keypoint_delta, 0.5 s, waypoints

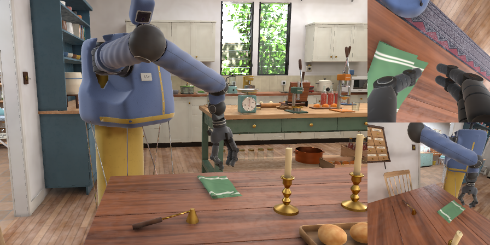R 189 401 1348, 17 98 6, 80 -17 58, 32, tips 0 -27 177, 15 27 178, -15 27 178. Camera 464, 0 16 99, 100 0 0

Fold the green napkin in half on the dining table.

R513480433513496483455507514t500500500i500500500m500499500
